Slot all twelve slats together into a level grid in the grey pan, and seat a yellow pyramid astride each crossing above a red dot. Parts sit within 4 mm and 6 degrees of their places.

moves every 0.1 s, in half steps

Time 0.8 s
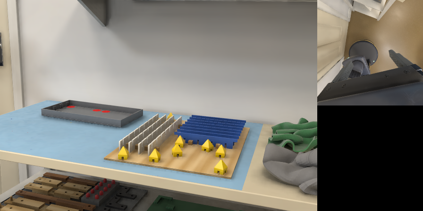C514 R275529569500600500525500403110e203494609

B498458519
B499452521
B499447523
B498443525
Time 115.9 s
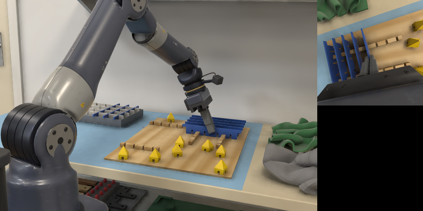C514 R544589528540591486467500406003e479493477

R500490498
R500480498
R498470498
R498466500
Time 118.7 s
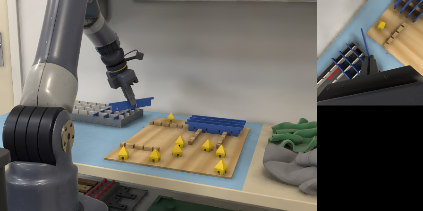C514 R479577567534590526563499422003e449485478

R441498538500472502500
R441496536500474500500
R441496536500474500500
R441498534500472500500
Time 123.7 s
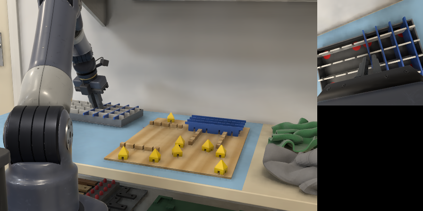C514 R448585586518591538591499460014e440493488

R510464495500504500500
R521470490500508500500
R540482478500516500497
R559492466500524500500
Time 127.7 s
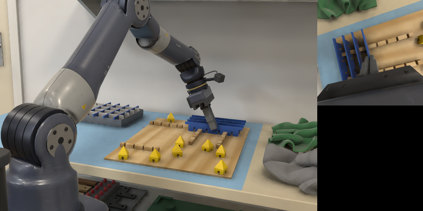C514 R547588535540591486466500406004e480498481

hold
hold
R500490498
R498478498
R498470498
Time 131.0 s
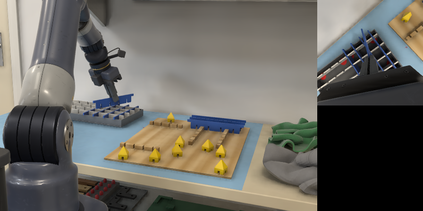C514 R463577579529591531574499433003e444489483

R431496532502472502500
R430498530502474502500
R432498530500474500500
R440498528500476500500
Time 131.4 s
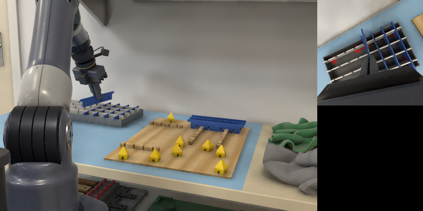C514 R447576586522590536586499449003e439491486

R452500522500480502500
R469504515500486500500
R485508507502492500500
R494514503
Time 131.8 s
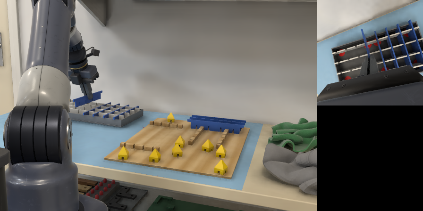C514 R439578590518590539591499459003e436493489

R500514498
R502508498
hold
hold
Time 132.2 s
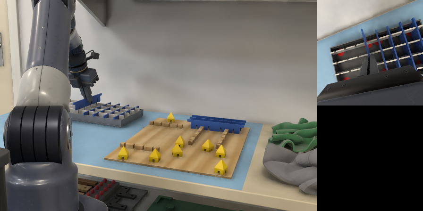C514 R439580590518590539591500459003e436494489

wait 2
R502498500
R502500500500498500500
R502504498
R502506498500500500500
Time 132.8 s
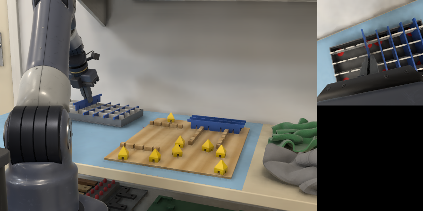C514 R439581590517590539592500460003e436494490

R502506498
R500508498
R500510498
R502508498
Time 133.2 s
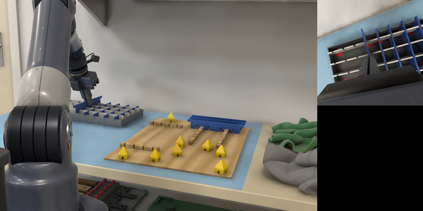C514 R439583590518590539592500460003e436495490

R502508496
R502510496
R502512496
R502514496
R502518496
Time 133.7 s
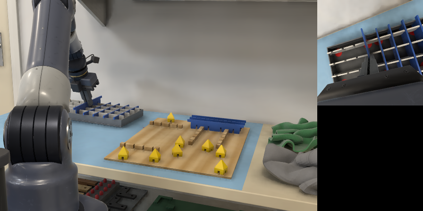C514 R439584590518590541592500460003e436495490

R502522496
R500526496
R500530496
R500534496
hold
R500536496
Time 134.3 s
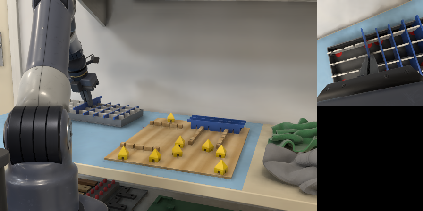C514 R439584590518589541592500460003e436495491

hold
hold
R502532496
R502526496
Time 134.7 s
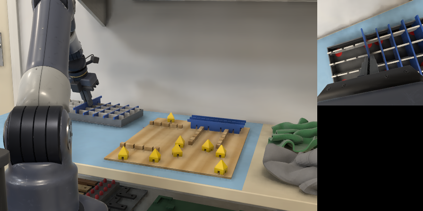C514 R439584590518589541592500460003e436495491

R501518494
R501510494
R502504496
R502490500
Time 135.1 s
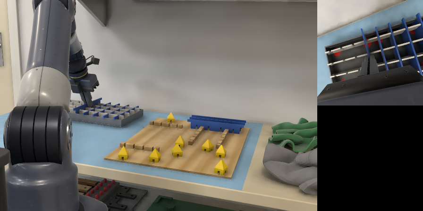C514 R439585590517590539592500460003e436496491

R502484498
R502486498
R502490498
R500492498
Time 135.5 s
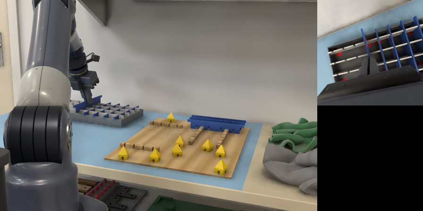C514 R440582590517590539592500460003e436495490

hold
hold
hold
R500498498498500502500
R500498496496500502500
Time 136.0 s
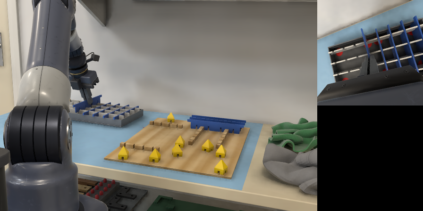C514 R439582590517591538592500460003e436495490

R500500496
R500502498
R502504498
R502504498
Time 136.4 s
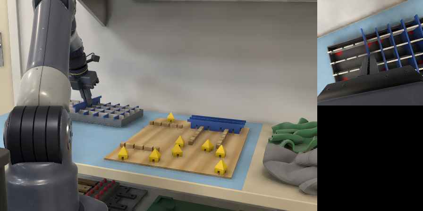C514 R439583590517591537592500460003e436495491

R502506498
R500506498
R500504498
R500502496
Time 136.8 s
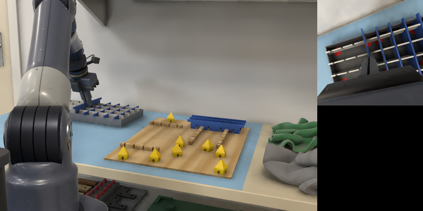C514 R439584590517591537592500460003e436496491

hold
R502498498
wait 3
R500498500
R500500500
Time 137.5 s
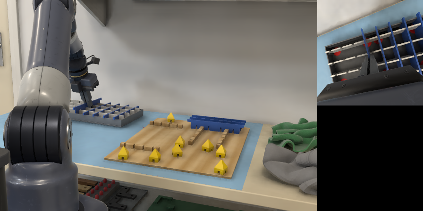C514 R439585590517591537592500460003e436496491

hold
R502502500
R502504498
R502506498
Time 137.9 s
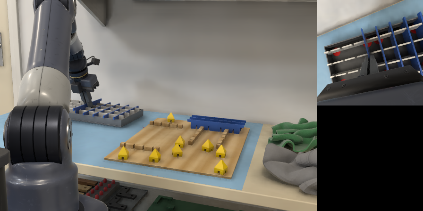C514 R439586590517591537592500460003e436496492

R500506498
R502506498
R502506498
R502506498
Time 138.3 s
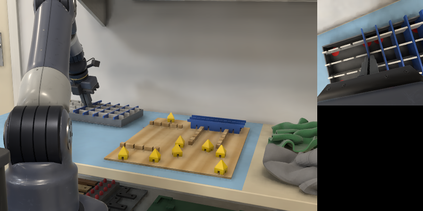C514 R439587590517591537592500460003e436497492

R500504498
R500502498
hold
R502500498
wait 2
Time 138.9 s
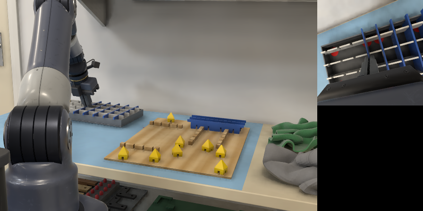C514 R439588590516591537592500460003e436497492

R502500498500500500514
R502500498500500500511
hold
hold
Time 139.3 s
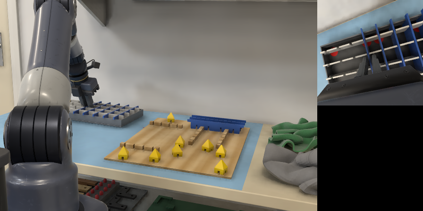C514 R439589590517591537592500460014e436497493

hold
hold
R500488498
R502478498
R502468498
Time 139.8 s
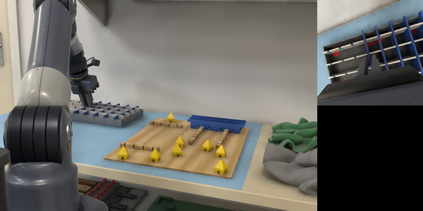C514 R439586590517591537592500460014e436497492

R502462498500500500505
R510464495500504500500
R523470492500508500500
R545482482500516500497
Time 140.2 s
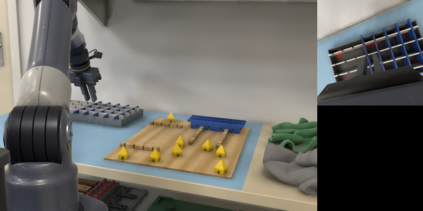C514 R443579589518591537590500456019e437494490

R560492474500522500500
R571498467500526500500
R577500463500528500500
R577498463500530500500
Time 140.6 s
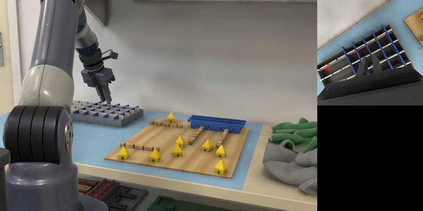C514 R459579582525591532579500439016e442491486

R575496463500530500500
R573496465500530498500
R573496467500528498500
R573498467500528500500
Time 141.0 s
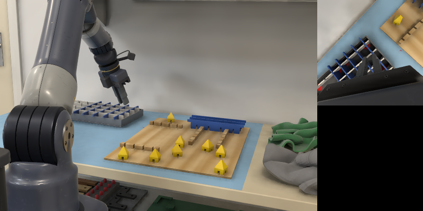C514 R475578575532591526563500423016e448489484

R575498467500530500500
R575498467500530498500
R573498469500528498500
R575498467500528500500
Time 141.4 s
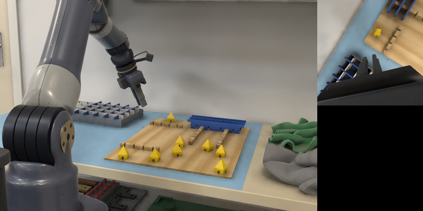C514 R491578569537591518545499410016e453489483

R575498465500528500500
R575498463500530498500
R573498463502530498500
R573498461502528500500
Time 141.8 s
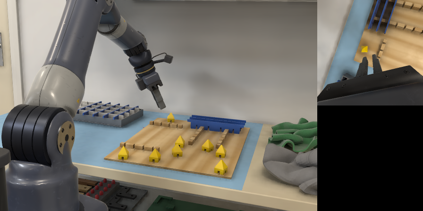C514 R508578561541591510523500403016e460490482

R573498463500528500500
R573498465500528498500
R571498465500528498500
R571498465500530500500
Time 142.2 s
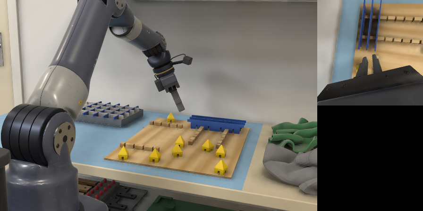C514 R524578554542591501502500400016e467492482

R573500465500530500500
R571500465500528500500
R569500466500528498500
R567498468500528498500
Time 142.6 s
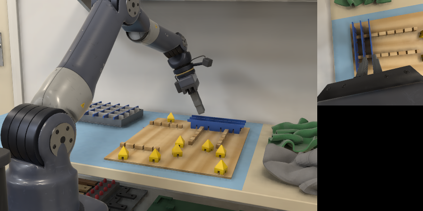C514 R540579546541591491480500402016e475496483

R560500470500524500500
R548504476500520500500
R533512483500514498500
R515520493
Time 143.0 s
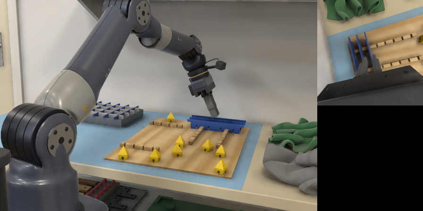C514 R549581542540591486467499406016e481501484

R506526495
R500528496
R500528496
R500522498502500500500
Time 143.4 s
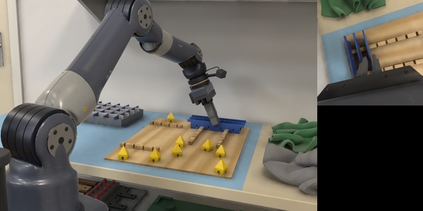C514 R550587542540591486467500406016e482503485

R500516498
R500508498
hold
hold
R498498498500500500484
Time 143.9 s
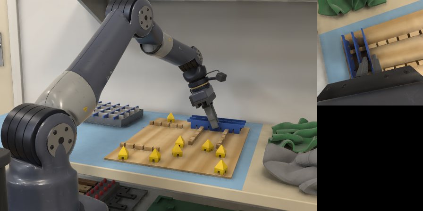C514 R550589542540591486467500406016e482503485

hold
hold
hold
hold
hold
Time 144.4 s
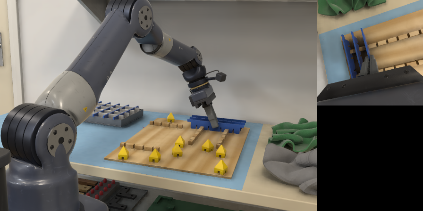C514 R550589542540591486467500406003e482503485

R500490498
R500478498
R498470498
R498466498
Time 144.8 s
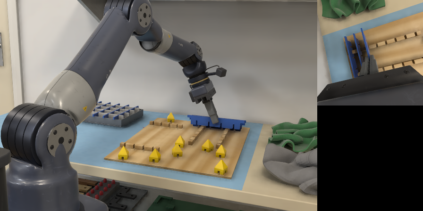C514 R549584542540591486467500406003e482502485

R498462500
R496464500
R482472506500494500500
R467484513500488500500
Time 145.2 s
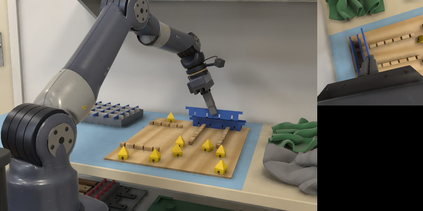C514 R547578543540591487470500405003e480499483

R448494521500480500500
R434500526500476500500
R428498531500474500500
R427494533500474500500
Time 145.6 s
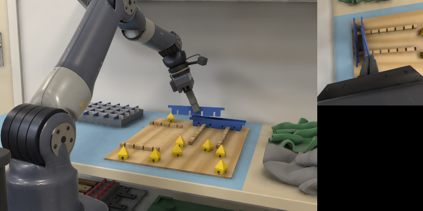C514 R534578549542590494485500401003e472495483

R427496531500474502500
R427498531500474502500
R425500531500472500500
R425498533500472500500
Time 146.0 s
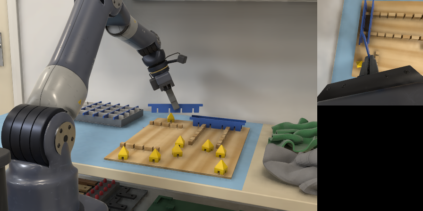C514 R516577557542590503509499400003e464491482

R427498533502474502500
R429498533502474502500
R428498531500474500500
R428498529500472500500
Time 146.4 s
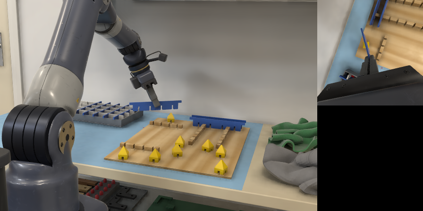C514 R500577564541591512528500404003e457489482

R428498531500472500500
R427498531500474500500
R425498531500474500500
R425498531500472502500
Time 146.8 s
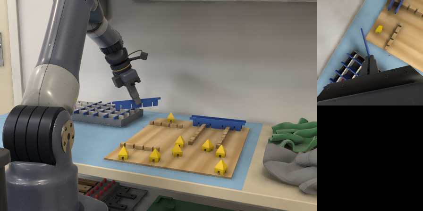C514 R483577571537591520548499412003e451489483

R427498531500472502500
R428498529502474500500
R428498529502474500500
R427498531500474500500
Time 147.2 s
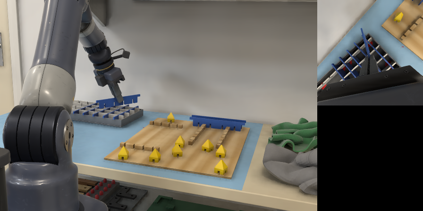C514 R467577578533590527565500424003e445489484

R427498531500472502500
R427498531500472502500
R426498529500474500500
R426498529500474500500
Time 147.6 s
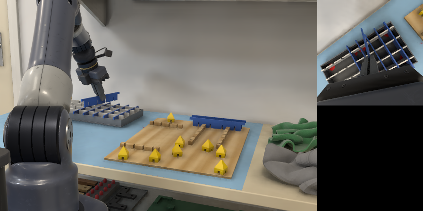C514 R450577585526591533579499439003e440492487

R424498529502472500500
R426498527502474502500
R434500526500476502500
R446502523500480500500
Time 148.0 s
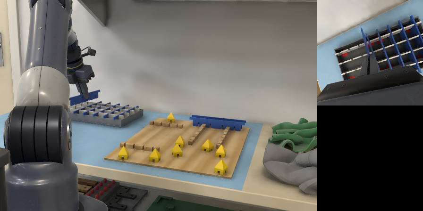C514 R435577591519591538589500455003e434495490

R463506515500486500500
R479510508500492500500
R490514503
R498514500
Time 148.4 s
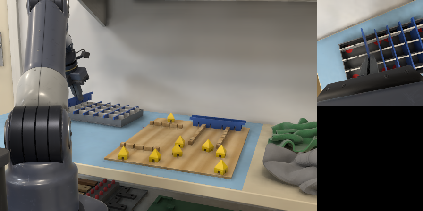C514 R430580593518591538591499459003e432498492

R502506498
R502500498
hold
hold
R500496500502498500500
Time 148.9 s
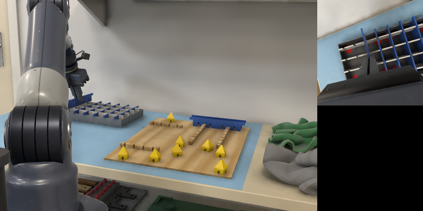C514 R430581594517591538591500460003e432498493

R500498502
R500500500
R502504498
R502506498
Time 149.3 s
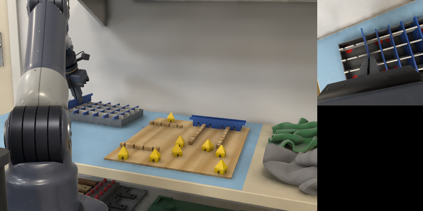C514 R430582594517590539592500460003e432498493

R502506498
R500506498
R500506500
R502506500
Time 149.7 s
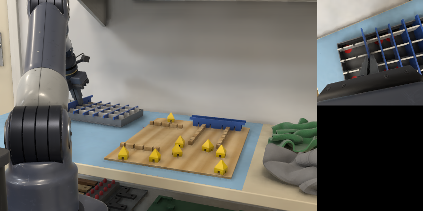C514 R430584594517590539592500460003e432499494

R502504498
R502504498
R502504498
hold
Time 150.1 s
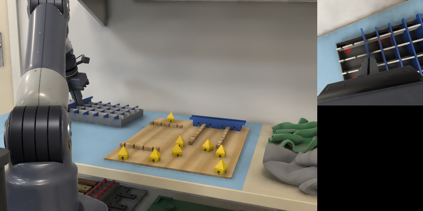C514 R430585594517590539592500460003e432499494

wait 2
R502500500
R502502500
R502504500
R500504498
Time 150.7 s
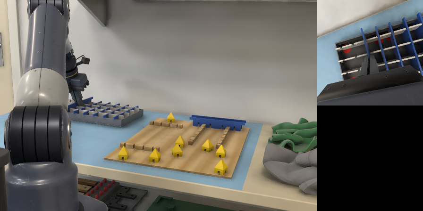C514 R430586594517590539592500460003e432500494

R500506498
R500506498
R500508498
R502508498
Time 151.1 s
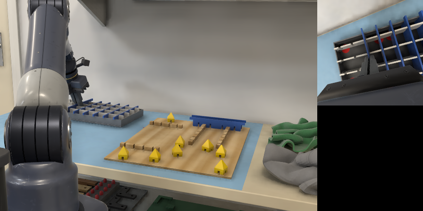C514 R430587594517590539592500460003e432500495

R502506498
R502504498
R502502498
R502502498
